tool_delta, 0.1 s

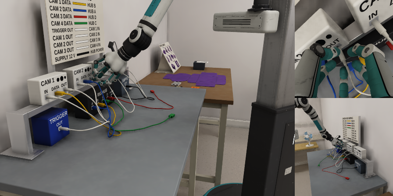R -207 231 1067, -72 67 21, 64 75 -19, 34, tips 0 -25 147, 24 -8 147, 15 20 147, -15 20 147, -24 -8 146. Base. Camera 401, 0 29 96, 100 0 0

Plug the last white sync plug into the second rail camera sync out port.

R500501499500500500501t500500499i500500500m500501500r500500500l500500500 B500500500
